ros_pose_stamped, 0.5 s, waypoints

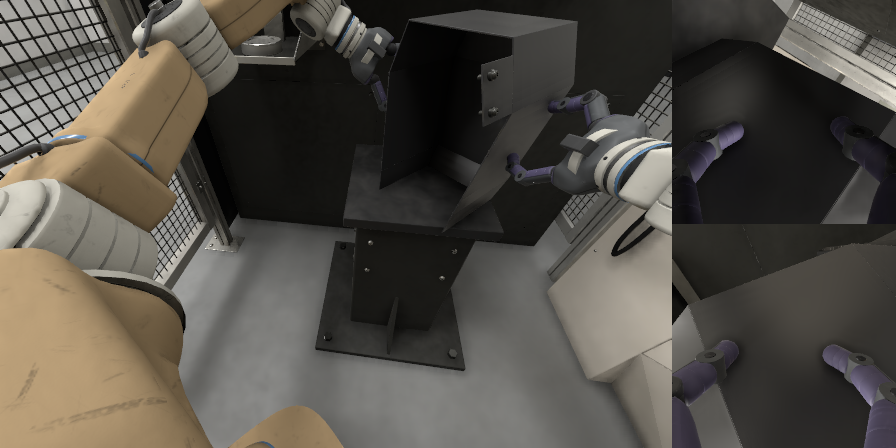R 669 198 670, 59 77 -26, -49 8 -87, 66, tips 0 -44 146, 0 39 146. L 666 424 670, 62 -55 -56, 70 8 71, 68, tips 0 45 146, 0 -40 146. Head 53 44. Camera 198 68 864, 43 57 -70, 80 -60 0
right_pose: {position: {x: 0.6687, y: 0.1976, z: 0.6699}, orientation: {x: -0.675, y: 0.417, z: -0.060, w: 0.606}}
right_gripper: {position: 0.0661}
right_thumb: {thumb_x: 0.0000, thumb_y: -0.0440, thumb_z: 0.1459}
right_index: {index_x: 0.0000, index_y: 0.0387, index_z: 0.1463}
left_pose: {position: {x: 0.6664, y: 0.4240, z: 0.6700}, orientation: {x: 0.676, y: 0.568, z: 0.071, w: 0.465}}
left_gripper: {position: 0.0682}
left_thumb: {thumb_x: 0.0000, thumb_y: 0.0450, thumb_z: 0.1461}
left_index: {index_x: 0.0000, index_y: -0.0398, index_z: 0.1462}
head: {pan: 0.926, tilt: 0.768}

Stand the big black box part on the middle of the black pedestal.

right_pose: {position: {x: 0.6680, y: 0.2056, z: 0.6702}, orientation: {x: -0.672, y: 0.412, z: -0.054, w: 0.613}}
right_gripper: {position: 0.0643}
right_thumb: {thumb_x: 0.0000, thumb_y: -0.0379, thumb_z: 0.1468}
right_index: {index_x: 0.0000, index_y: 0.0428, index_z: 0.1485}
left_pose: {position: {x: 0.6694, y: 0.4275, z: 0.6702}, orientation: {x: 0.677, y: 0.567, z: 0.066, w: 0.465}}
left_gripper: {position: 0.0694}
left_thumb: {thumb_x: 0.0000, thumb_y: 0.0417, thumb_z: 0.1460}
left_index: {index_x: 0.0000, index_y: -0.0445, index_z: 0.1477}
head: {pan: 0.926, tilt: 0.770}
